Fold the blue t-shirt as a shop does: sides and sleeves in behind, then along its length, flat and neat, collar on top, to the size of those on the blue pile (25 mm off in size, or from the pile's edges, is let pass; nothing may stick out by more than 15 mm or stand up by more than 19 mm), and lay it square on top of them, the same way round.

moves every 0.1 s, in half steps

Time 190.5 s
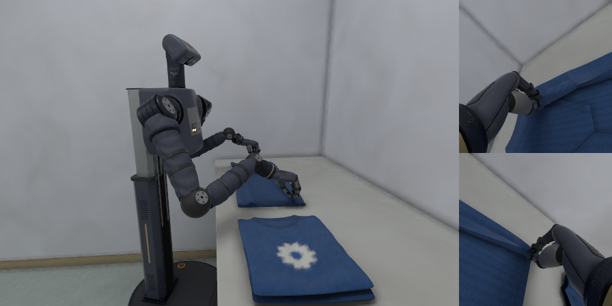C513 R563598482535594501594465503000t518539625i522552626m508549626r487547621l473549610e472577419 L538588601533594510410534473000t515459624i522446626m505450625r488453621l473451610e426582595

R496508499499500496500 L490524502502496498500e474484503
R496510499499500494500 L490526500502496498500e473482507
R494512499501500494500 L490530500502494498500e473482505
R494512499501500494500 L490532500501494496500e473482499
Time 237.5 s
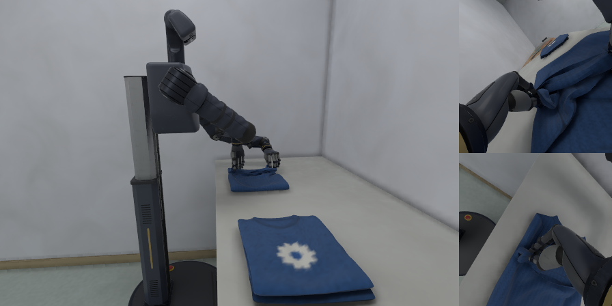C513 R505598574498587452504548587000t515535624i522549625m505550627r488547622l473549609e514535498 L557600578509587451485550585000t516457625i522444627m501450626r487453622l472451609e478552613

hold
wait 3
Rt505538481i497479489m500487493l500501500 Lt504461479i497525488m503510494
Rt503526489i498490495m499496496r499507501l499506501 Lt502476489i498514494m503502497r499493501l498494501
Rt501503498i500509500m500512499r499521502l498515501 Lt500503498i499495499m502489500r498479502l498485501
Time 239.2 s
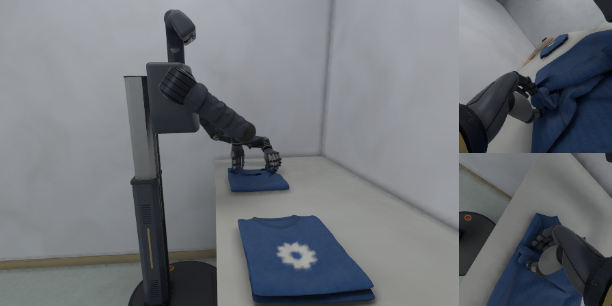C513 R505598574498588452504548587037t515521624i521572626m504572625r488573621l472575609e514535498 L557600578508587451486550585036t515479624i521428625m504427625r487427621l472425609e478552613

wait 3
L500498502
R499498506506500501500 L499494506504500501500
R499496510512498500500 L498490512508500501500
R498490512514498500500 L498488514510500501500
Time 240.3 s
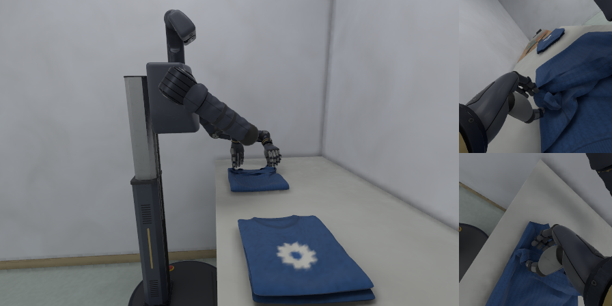C513 R504592578499595469504531595037t515521624i521572626m504572625r488573621l472575609e516536492 L557594582506593463485538591036t515479624i521428625m504427625r487427621l472425609e477550617

R499452494520500501500 L500472498516500502500
R500448488520500499500e524494457 L501468496516500502500
R500450484518500498500 L501466494516500502500
R503458480514500500500 L501466494516500504500
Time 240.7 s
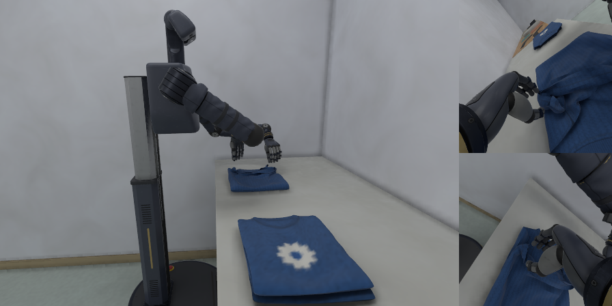C513 R505582576500599483504517599037t515521624i521572626m504572625r488573621l472575609e521535483 L557588582505596474484526595036t515479624i521428625m504427625r487427621l472425609e476548621

R505468474508500501500 L501466494516498504500
R506472467504500501500 L500468498512490504500
R507472461504500501500 L500470502508484503500
R510476455504500501500 L501470504508482503500
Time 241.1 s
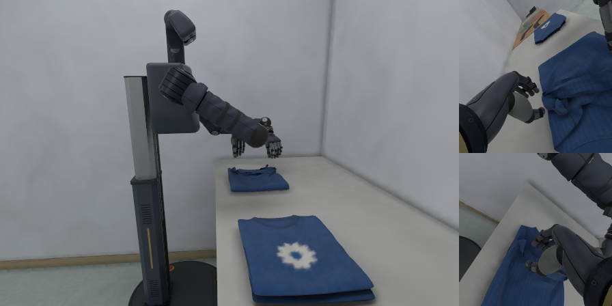C513 R506576570500599487504513599037t515521624i521572626m504572625r488573621l472575609e524534474 L557582582504598482477518596036t515479624i521428625m504427625r487427621l472425609e476546624

R513478447504500501500 L503472504508482503500
R516478440506500501500 L505474507506482503500
R517480432506500501500 L507474509506482503500
R517482428504500501500 L508476513508484503500
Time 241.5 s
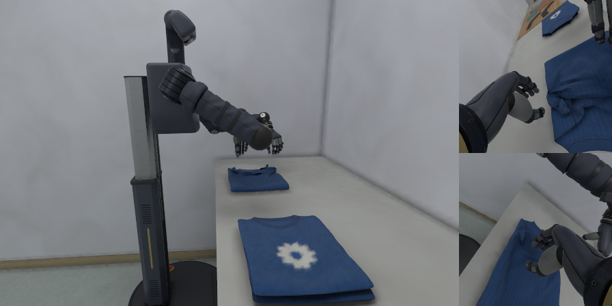C513 R509571555500600492504508600037t515521624i521572626m504572625r488573621l472575609e525534460 L558575584503599488463512592036t515479624i521428625m504427625r487427621l472425609e475544626

R518484424504500501500 L508476515506484503500
R520486420504500501500 L508478515506484503500
R521488418504500501500e490478406 L510480517506484503500
R521490416504500501500 L510482517506484503500
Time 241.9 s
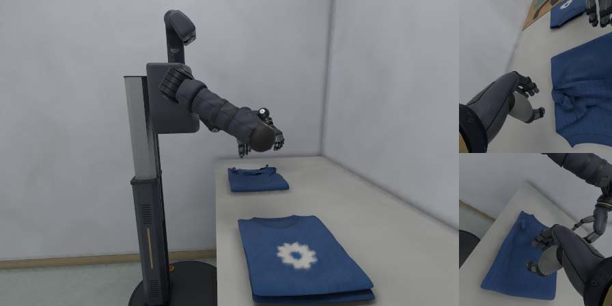C513 R513568538500600496504504600037t515521624i521572626m504572625r488573621l472575609e524531440 L560571588502600493452507587036t515479624i521428625m504427625r487427621l472425609e475542628

R523492416504500501500 L510484517506486503500
R521496418 L508486517506486503500
R520496420502500500500 L508488519506488501500
R520498424502500500500 L508490517504490501500
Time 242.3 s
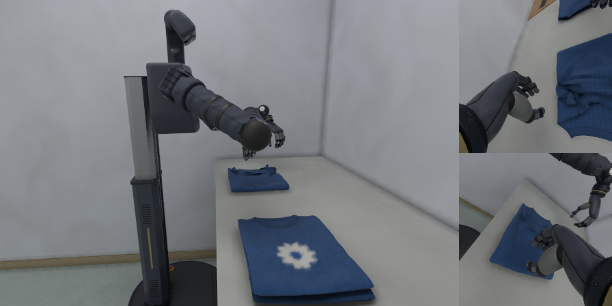C513 R518567522500600498504502600037t515521624i521572626m504572625r488573621l472575609e517525420 L562568591501600497444503583036t515479624i521428625m504427625r487427621l472425609e476540629

R519498430502500500500 L508490515504490502500
R516500436502500500500 L508494515504490502500
R515500445502500500500 L506496513504492501500
R508500469 L503496508502496500500
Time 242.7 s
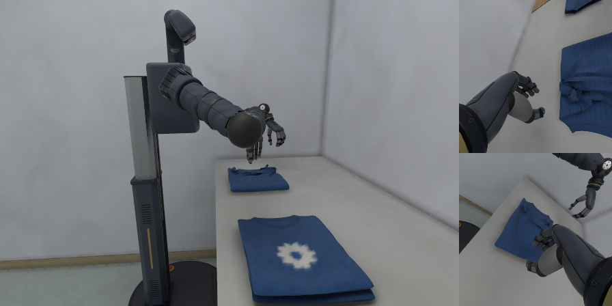C513 R521567507500600500505500600037t515521624i521572626m504572625r488573621l472575609e509520406 L564567595500600500438500578036t515479624i521428625m504427625r487427621l472425609e476539630

hold
R500500500
hold
R500500498 L501500496
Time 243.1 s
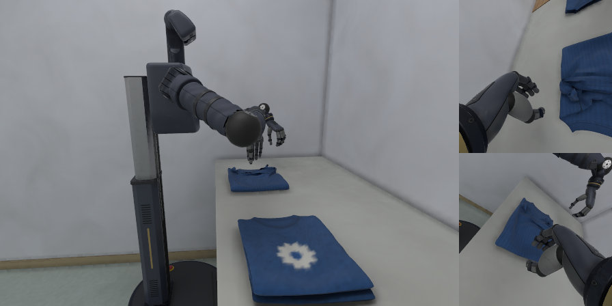C513 R521567507500600500504500600037t515521624i521572626m504572625r488573621l472575609e508519405 L564566595500600500438500578036t515479624i521428625m504427625r487427621l472425609e477538630

R501500492 L496500481500504500500
R502500488 L494502465500508500500
R502500484 L494504455500510500500
R502500482 L494506451500512500500
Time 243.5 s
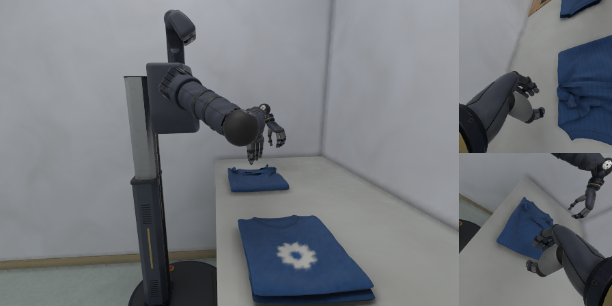C513 R522567504500600500504500600037t515521624i521572626m504572625r488573621l472575609e506518403 L563567587500600500443500582036t515479624i521428625m504427625r487427621l472425609e478540629

R503500478 L493508447500514500500
R503500476 L491510444500516500500
R503500476 L489514442500518500500
R505500474 L489518442500518500500
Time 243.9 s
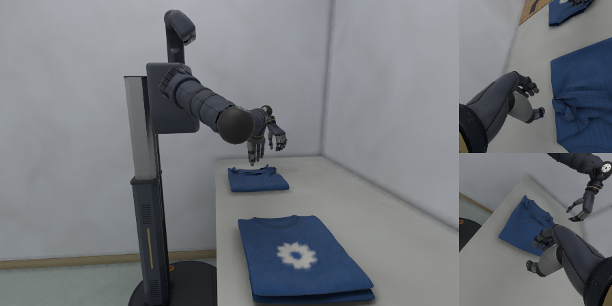C513 R523567499500600500504500600037t515521624i521572626m504572625r488573621l472575609e503516399 L561570575500600500453500588036t515479624i521428625m504427625r487427621l472425609e480542624

R504500472 L491522442500518500500
R504500470 L491526444500518500500
R504500470 L491528448500518500500
R506500472 L490530452500518500500
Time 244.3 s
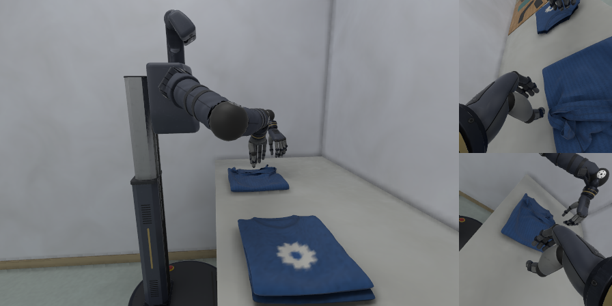C513 R524567493500600500504500600037t515521624i521572626m504572625r488573621l472575609e498513395 L559575564500600500466500594036t515479624i521428625m504427625r487427621l472425609e483545619

R506500472 L490536454500514500500
R504500472 L490544456498510500500
R504500472 L491554461498508500500
R504500472 L492556469500508500500
